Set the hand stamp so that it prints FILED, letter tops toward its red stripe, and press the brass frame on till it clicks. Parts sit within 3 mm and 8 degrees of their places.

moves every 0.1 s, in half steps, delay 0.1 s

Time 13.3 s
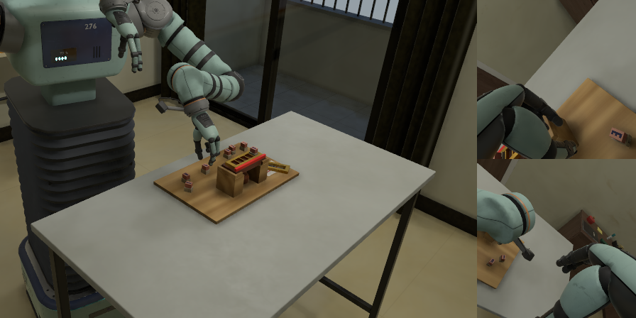C530 R443599532499600500557501418081t513490603i518589604m503589605e384543493 L491654512500600499417501556013t512479604i513442606m506464562e499637586

L461532483502450500500e454514442
L476528490502472500500e483498469
L492522498e492502492
L497510503500498500500
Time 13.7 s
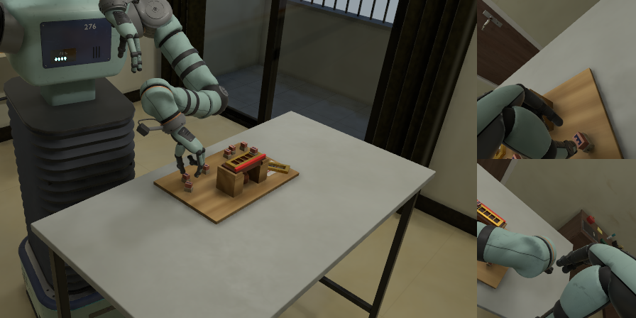C530 R443598532499600500557501418081t513490603i518589604m503589605e384543493 L484661509500600500404500528013t512479604i513442606m506464562e493640579

L497500503
hold
hold
L500504502500498500500
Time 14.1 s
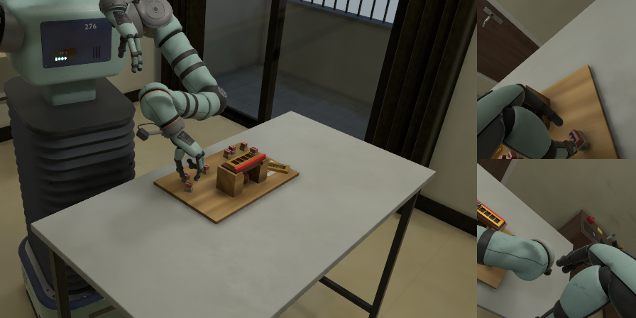C530 R443598532499600500557501418081t513490603i518589604m503589605e384543493 L484663509500600499404500528013t512479604i513442606m506464562e493640579

L501514504
L499518504500498500500
L500518502t500497500i500504500
L498512501t500495500i500506500
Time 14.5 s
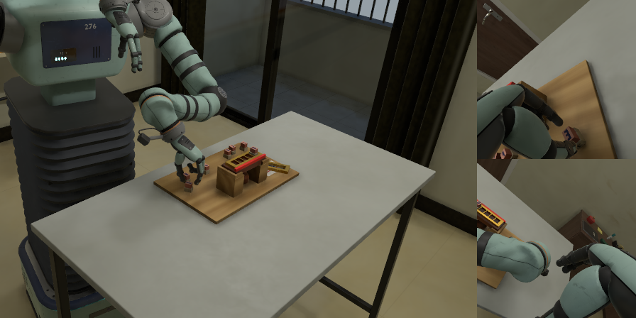C530 R443598532499600500557501418081t513490603i518589604m503589605e384543493 L485667509500600499404500527013t512478604i513443606m506464562e493641581

L498506501
Lt500496500i500505500
L498498501t500499499i500503499
Lt501495499i501506498m500500499
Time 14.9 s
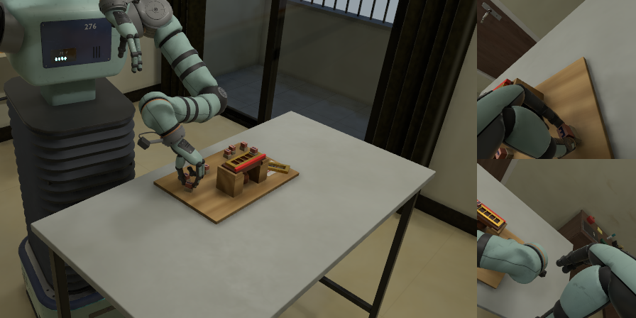C530 R443598532499600500557501418081t513490603i518589604m503589605e384543493 L485668509500600499404500527007t512475605i513448606m506464562e493641581

Lt501491497i502509496m500500497
L498494501t501489497i501510497
L500486502t501489497i501509497m500500497
L500474502m500500497
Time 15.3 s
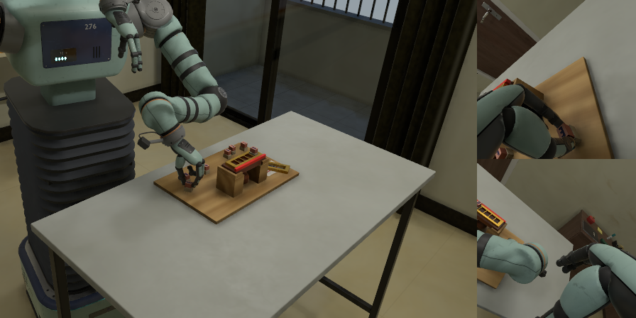C530 R443598532499600500557501418081t513490603i518589604m503589605e384543493 L485668509500600499404500527005t513474604i513450605m506464560e493641581

L500452502e503490486
L503432503502504500500m500500497e542442479
L530426513510512502500e574400491
L558424524519520505500e577396514
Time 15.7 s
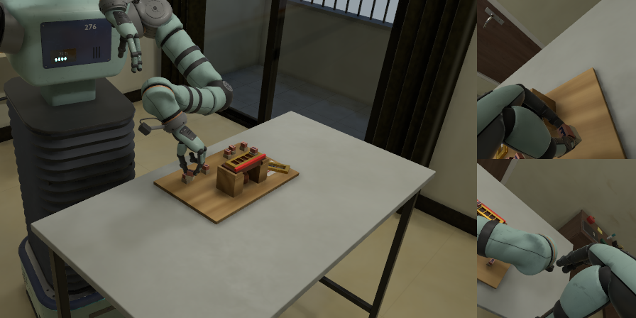C530 R443598532499600500557501418081t513490603i518589604m503589605e384543493 L488655510499600502405499531005t513474604i513450605m506463556e502629579

L577430531525526506500m500500498e563416531
L588442535528530504500e552430543
L590454536526532502500e541442545
L585464530525530500500m500499498e524466537
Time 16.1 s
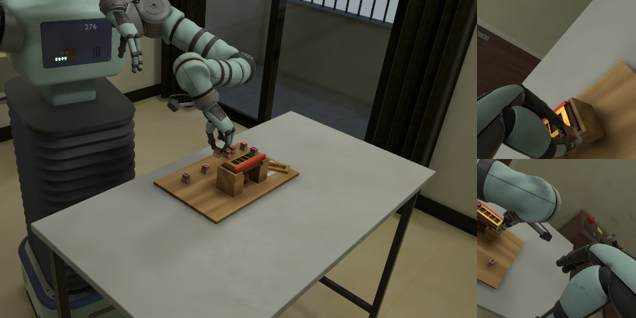C530 R443598532499600500557501418081t513490603i518589604m503589605e384543493 L506643518499598522414488550005t513474604i513450605m506463555e514613588

L574478526523526499500e511492525
L560492522521522499500e502508519
L539508515513516497500
L519520508507508497500
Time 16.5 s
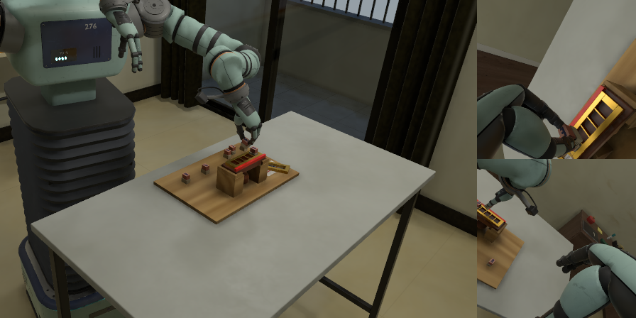C530 R443598532499600500557501418081t513490603i518589604m503589605e384543493 L520642523504594535423480561006t513474604i513450605m506462553e515613593

L505522505
L500516502
L498508501
L496500501
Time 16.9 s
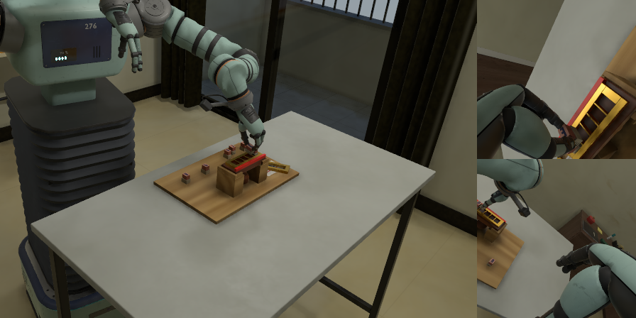C530 R443598532499600500557501418081t513490603i518589604m503589605e384543493 L522646524505593536424480561006t513474604i513450605m506462553e514616594

hold
hold
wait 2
L496500501500504500500
L496504501500508500500
